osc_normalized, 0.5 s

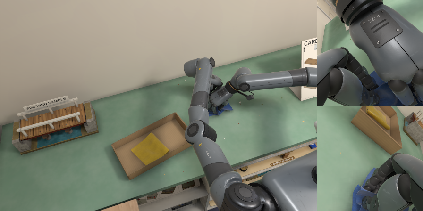R 586 -37 19, 11 1 -99, 7 100 1, 2, tips 17 38 122, 24 55 124, 6 57 123, -13 53 121. L 659 -58 51, -4 0 -100, 11 99 0, 0, tips 16 -35 125, 24 -50 125, 6 -52 126, -13 -48 121. Camera -50 464 1027, 60 -19 -77, -38 -92 -7

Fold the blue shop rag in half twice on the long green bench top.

[-0.036, -0.033, 0.142, 0.000, 0.000, 0.000, 1.00, 0.001, 0.006, -0.004, 0.000, -0.007, 0.001, 0.000, -0.011, 0.000, 0.000, 0.000, 0.000, 0.000, 0.000, 0.000, 0.000, 0.000, 0.000, 1.00, 0.000, 0.000, 0.000, 0.000, 0.000, 0.000, 0.000, 0.000, 0.000, 0.000, 0.000, 0.000]
